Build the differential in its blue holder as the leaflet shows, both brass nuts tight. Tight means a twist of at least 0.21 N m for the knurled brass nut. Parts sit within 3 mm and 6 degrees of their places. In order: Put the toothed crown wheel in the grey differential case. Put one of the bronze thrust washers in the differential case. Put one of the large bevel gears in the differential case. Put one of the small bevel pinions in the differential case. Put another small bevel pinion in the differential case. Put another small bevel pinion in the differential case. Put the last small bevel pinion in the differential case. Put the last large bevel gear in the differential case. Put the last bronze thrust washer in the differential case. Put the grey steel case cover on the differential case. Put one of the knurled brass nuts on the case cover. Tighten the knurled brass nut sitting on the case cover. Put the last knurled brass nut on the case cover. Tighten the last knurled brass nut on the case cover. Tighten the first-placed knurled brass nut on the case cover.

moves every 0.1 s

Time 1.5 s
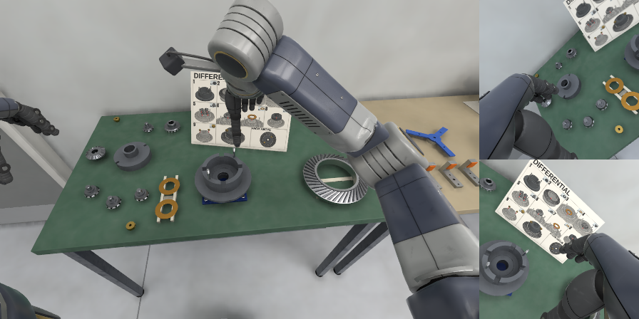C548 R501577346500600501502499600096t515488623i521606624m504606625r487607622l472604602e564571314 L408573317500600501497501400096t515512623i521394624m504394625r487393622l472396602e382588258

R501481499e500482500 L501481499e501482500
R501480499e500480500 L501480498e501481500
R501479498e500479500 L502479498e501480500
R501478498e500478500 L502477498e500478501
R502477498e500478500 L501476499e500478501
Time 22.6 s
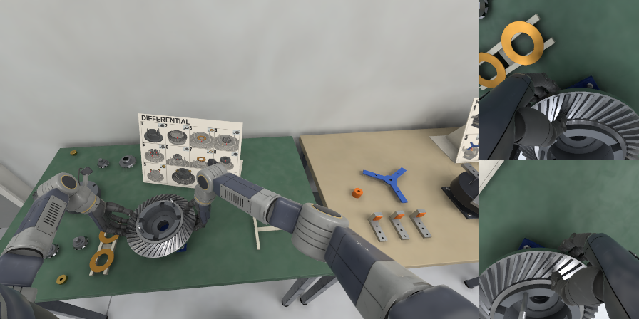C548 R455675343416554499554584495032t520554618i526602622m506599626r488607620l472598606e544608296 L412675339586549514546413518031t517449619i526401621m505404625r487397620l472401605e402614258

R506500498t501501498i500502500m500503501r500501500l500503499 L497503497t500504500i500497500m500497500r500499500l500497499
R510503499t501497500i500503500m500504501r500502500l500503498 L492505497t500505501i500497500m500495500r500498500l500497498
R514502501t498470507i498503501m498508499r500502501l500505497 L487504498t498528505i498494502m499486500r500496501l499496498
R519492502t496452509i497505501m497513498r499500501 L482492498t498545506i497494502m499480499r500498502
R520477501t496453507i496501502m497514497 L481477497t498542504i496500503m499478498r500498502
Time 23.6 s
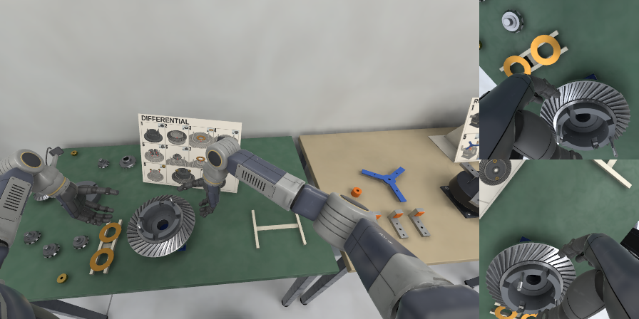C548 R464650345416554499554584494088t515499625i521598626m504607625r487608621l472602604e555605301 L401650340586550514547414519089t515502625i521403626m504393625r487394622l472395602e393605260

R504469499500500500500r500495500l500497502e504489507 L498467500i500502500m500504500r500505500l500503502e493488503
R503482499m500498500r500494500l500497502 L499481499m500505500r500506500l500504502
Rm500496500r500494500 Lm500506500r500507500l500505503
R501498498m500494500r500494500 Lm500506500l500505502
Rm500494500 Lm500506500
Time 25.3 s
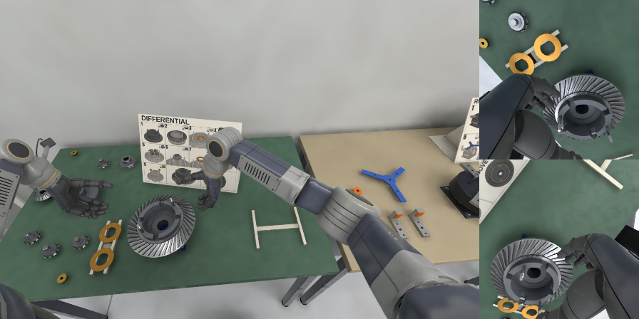C548 R465644345416554499554584494083t515498624i521596625m504596625r487597621l473596607e556602303 L401644339586549514547414519079t515505624i520401625m504421621r488416621l473409609e391602260

Lt500508498i495494498m502536458r502545451l507555465
Lt500505499i497497499m502515470r501522456l503534452
Lr501505478l501509465
Lm501501493l499498483
Lm500500495r501500498l500500495
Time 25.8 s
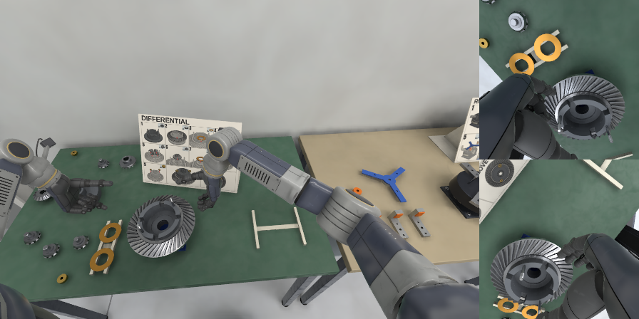C548 R465644345416554499554584494083t515498624i521596625m504596625r487597621l473596607e556602303 L401644339586549514547414519073t515513623i515394624m506456578r490460570l478461563e391602260

R508499497501498499500 L500500495500500503500t500495501i500505501r500500496l501500497
R520499495503495496500 L498502489499500509500
R533498494505491492500 L495506482497499516500t500495501i500504501r500500498
R543497493507487490500 L494509476496499523500
R549498492508485488500e530496498 L493514472495499527500e497502479
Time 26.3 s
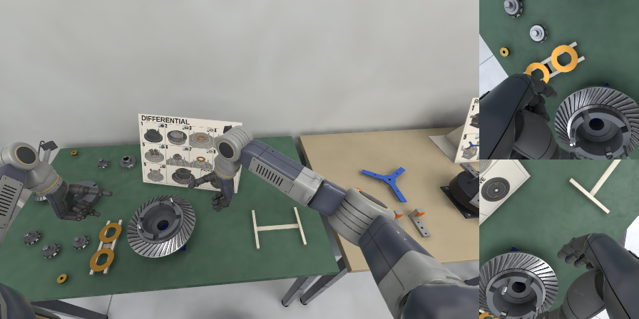C548 R478644343423563493563578507083t515498624i521596625m504596625r487597621l473596607e565603302 L398648333572568512565427522065t515507624i515399625m506456574r490460567l479461560e391603254

R552500491508485487500e532494497 L492519471495499528500e498502480
R553500491508484487500e533494495 L491526470495499529500e502505481
R553500490508484487500e533495492 L491533470495499529500e505508484
R552499490509484486500e534494490 L492537470495499528500e506510487
R552499490509484486500e534493489 L492537471495499527500e507510491
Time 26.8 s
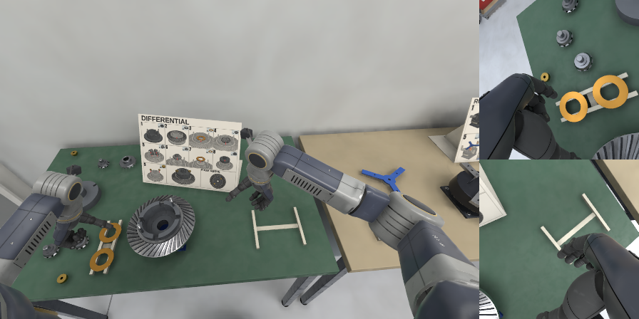C548 R507644339444581485572557539083t515498624i521596625m504596625r487597621l473596607e583600299 L391665317527596504592473529064t515507624i515400625m506456574r490460567l479461560e392607243

R552500489508484487500e535492486 L493533475496499524500e507509496
R552501488508484487500e536491482 L495526481497499519500
R552502489508484486500e536490479 L497516488498499512500
R552502489509484486500e536487477 L498506495
R552501489509484487500e537485473 L500501498499500501500
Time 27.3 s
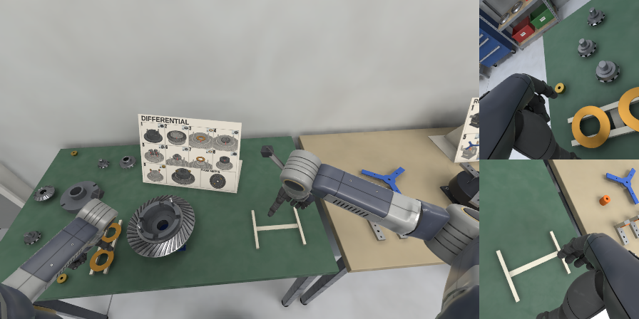C548 R536646334471595487567530568083t515498624i521596625m504596625r487597621l473596607e603595288 L387677308499600500595501531064t515507624i515400625m506456574r490460567l479461560e394610241

R552500489508485487500e537483469
R552500489508485487500e534480466
R550501489508485487500e531479464
R543502490507487489500e525481466
R534500492505490492500e519483471
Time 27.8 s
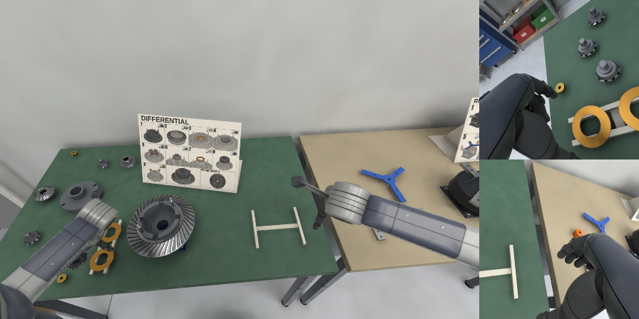C548 R563646330495600498549504587083t515498624i521596625m504596625r487597621l473596607e621585270 L387677308499600499595502531064t515507624i515400625m506456574r490460567l479461560e394610242

R522499495503494495500e511488481
R509499498502498497500
R501500499
R499500499500500500500
hold
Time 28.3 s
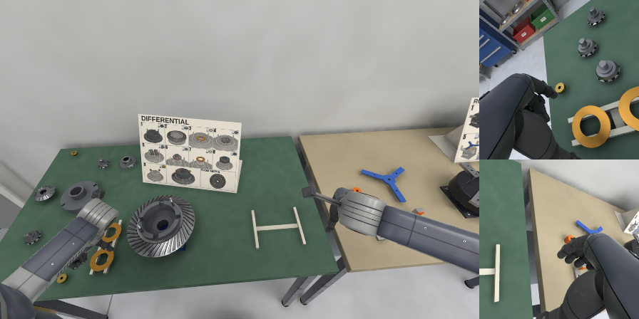C548 R569647329501600501544499590083t515498624i521596625m504596625r487597621l473596607e624582265 L387677308499600499595502531064t515507624i515400625m506456574r490460567l479461560e394610242

L500499499
hold
hold
L499500499
hold
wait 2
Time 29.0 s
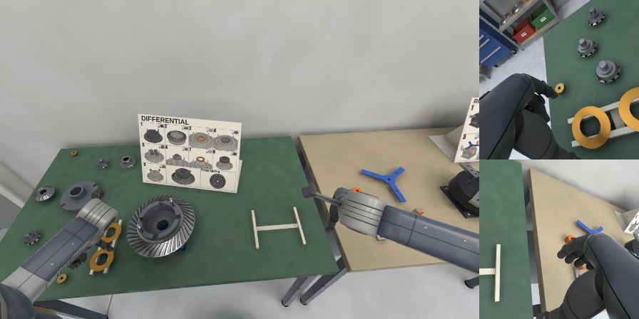C548 R569646329500600501544499590083t515498624i521596625m504596625r487597621l473596607e624582265 L387677308499600499595502531064t515507624i515400625m506456574r490460567l479461560e394610242

L498511502
L496524504
L496532505
L497534504
L498530502e507507509
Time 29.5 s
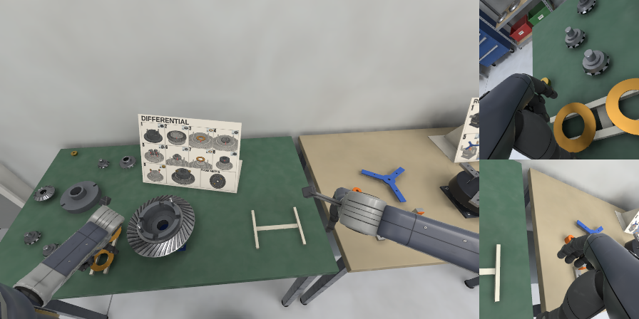C548 R569646329500600501544499590083t515498624i521596625m504596625r487597621l473596607e624582265 L385692311499600499595501531064t515507624i515400625m506456574r490460567l479461560e398614245

L499523500e504505507
L500512499
hold
hold
hold
L500501500
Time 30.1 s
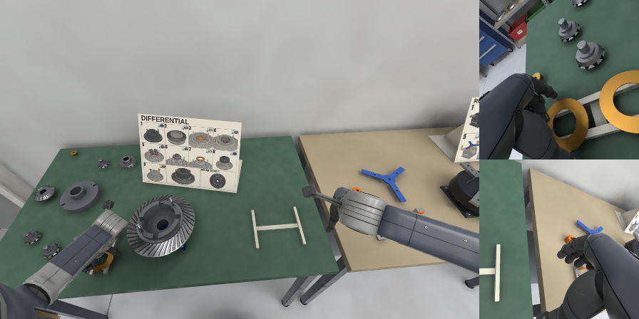C548 R569646329500600501544499590083t515498624i521596625m504596625r487597621l473596607e624582265 L385696311499600499595502531064t515507624i515400625m506456574r490460567l479461560e399615247

hold
hold
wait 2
Lt500491500i500510500
L500500499t500496501i500504501l500500499
Lt500492501i500507501m500500498r500500497l500500498
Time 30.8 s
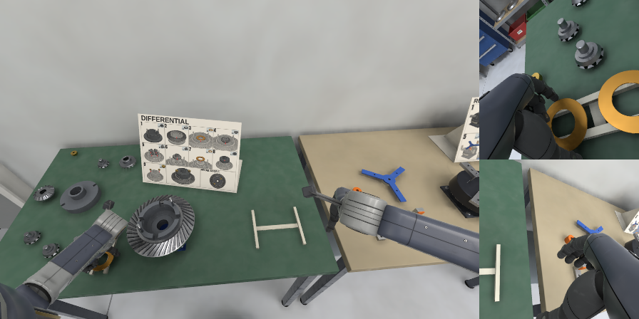C548 R569646329500600501544499590083t515498624i521596625m504596625r487597621l473596607e624582265 L385697311499600499595502531055t515501625i515406626m506456574r490460566l479461560e399615248

Lt500496500i500504500m500500501r500500499l500500499
Lt500498499i500502499m500500501l500500501
Lt500499499i500501499r500500501l500500501
hold
Lt500492501i500508501m500500497r500499498l500499498
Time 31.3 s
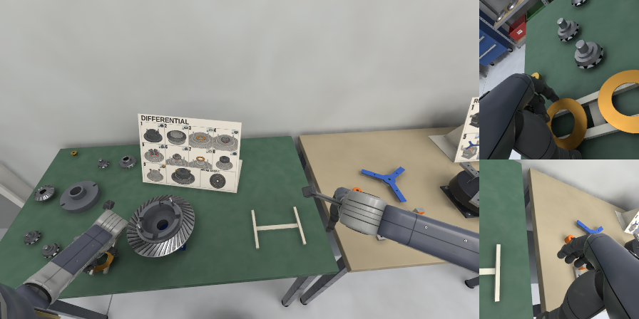C548 R569646329500600501544499590083t515498624i521596625m504596625r487597621l473596607e624582265 L385697311499600499595502531051t515498624i515409625m506456574r490460566l479461559e399615248

L500497499t500491501i500509501r500500497l501500497
L500493499m500500497l501500497
L500485499i500507500m500500497r500500497l501499498
L500477499m500500497r500500497l500500498
L500469499m500500497l500500498e491490496
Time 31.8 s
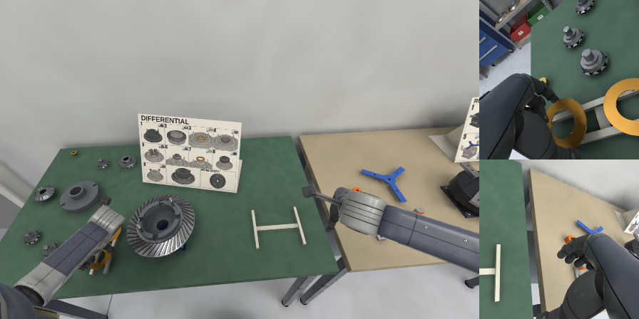C548 R569646329500600501544499590083t515498624i521596625m504596625r487597621l473596607e624582265 L385689311499600499595502531048t515497625i515411626m506456569r490460561l479460555e398614246

L500463499m500500497r500500497l500500498e489488497
L501460500e490488497
L501459499m500500497r500499498l500499498e491489498
L501459499e491489499
L501459499e491488501
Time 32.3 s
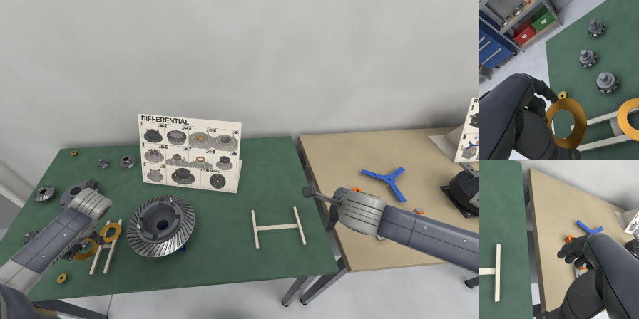C548 R569646329500600501544499590083t515498624i521596625m504596625r487597621l473596607e624582265 L385667311499600499595501531048t515497625i515411626m506456565r490459558l478459553e392608244

L501459500m500499499r499499499l500499499e491488502
L501460500e491488504
L501463499e492489504
L500469499e494490504
L500479499e496493503
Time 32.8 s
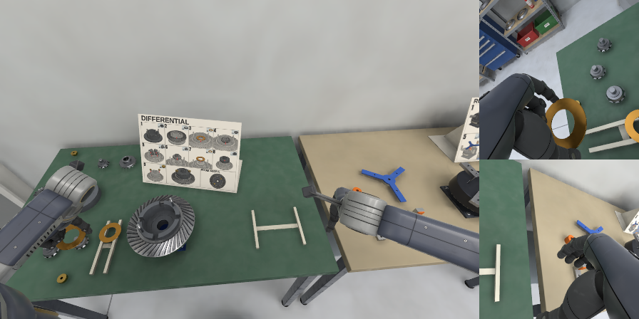C548 R569646329500600501544499590083t515498624i521596625m504596625r487597621l473596607e624582265 L385648311499600499595502531049t515497625i515411625m506455564r490459557l478459552e388602245

L501490499
hold
hold
hold
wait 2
B500498508
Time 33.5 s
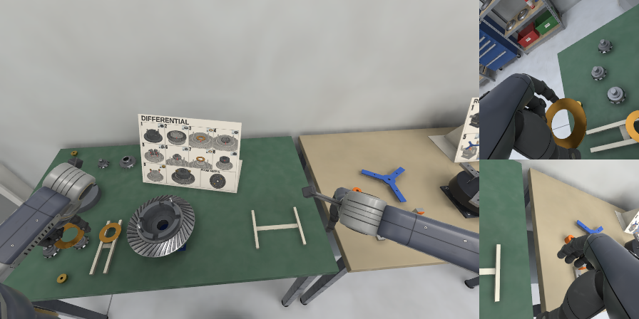C548 R569646329500600501544499590083t515498624i521596625m504596625r487597621l473596607e624582265 L386647311499600499595502531049t515497625i515411626m506455564r490459557l478459552e387601245

B501495521
B502491537
B503488549
L501499499 B503486560
B504484567
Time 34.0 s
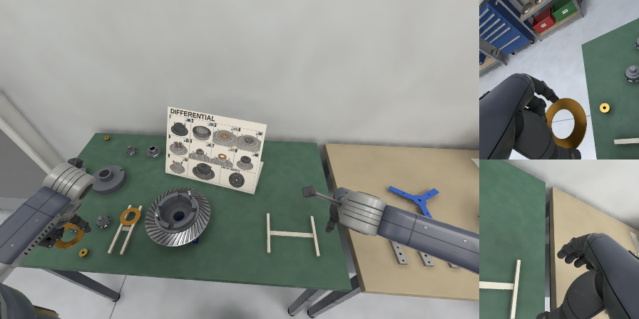C548 R569646329500600501544499590083t515498624i521596625m504596625r487597621l473596607e625582261 L385647311499600499595502531049t515497625i515411626m506455564r490459557l478459552e387601248

B504483571
B504483571
B503484568
B503485562
B503488552
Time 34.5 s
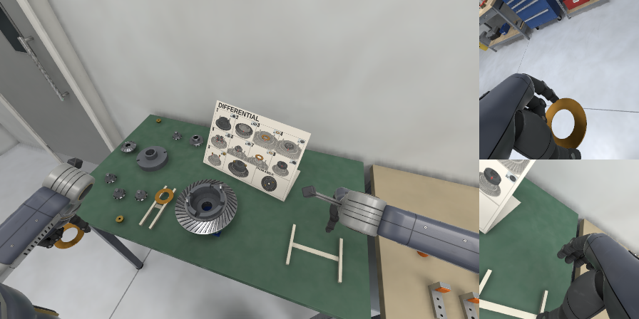C548 R569646329500600501544499590083t515498624i521596625m504596625r487597621l473596607e624582262 L385647311499600499595501531049t515497625i515411626m506455564r490459557l478459552e387601248

Lt499492500i501507500r500499500 B502491540
B501494525
B501497511
hold
hold
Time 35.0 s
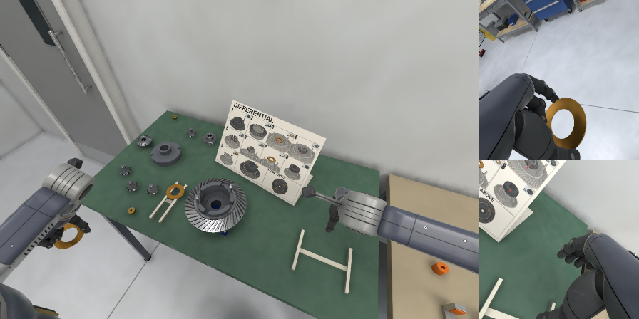C548 R569646329501600501544499590083t515498624i521596625m504596625r487597621l473596607e624582265 L385647311499600499595501531049t514496625i516411625m506455564r490458557l478459552e387601245

hold
hold
hold
L512499504500502500500
L524500511500505500500t502493500
L537501518500507500500e506504528
